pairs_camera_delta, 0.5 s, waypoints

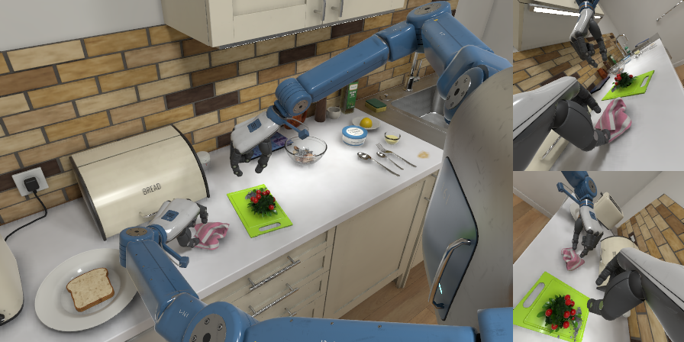R -24 -3 1186, -6 69 73, -96 17 -24, 23, tips 21 36 177, 21 98 178, 9 62 106, -14 57 94, -30 55 85. L -176 181 1150, 21 42 88, -32 88 -34, 28, tips 21 -32 177, 21 -101 178, 9 -62 105, -14 -57 94, -30 -55 85. Camera 1765, -2 -82 -58

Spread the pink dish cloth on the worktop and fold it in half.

R: position x=+0 y=+0 z=+0 grip=-1 thumb thumb_x=+0 thumb_y=+0 thumb_z=+0 index index_x=+0 index_y=+0 index_z=+0 middle middle_x=+0 middle_y=+0 middle_z=+0 little little_x=+1 little_y=+0 little_z=-1 | L: position x=-2 y=+11 z=+7 rotation rx=-0.9 ry=-0.2 rz=+0.3 grip=+1 thumb thumb_x=+0 thumb_y=-1 thumb_z=+0 index index_x=-1 index_y=+0 index_z=+0 middle middle_x=+0 middle_y=+0 middle_z=+0 ring ring_x=+0 ring_y=+0 ring_z=+0 little little_x=+0 little_y=-1 little_z=+0
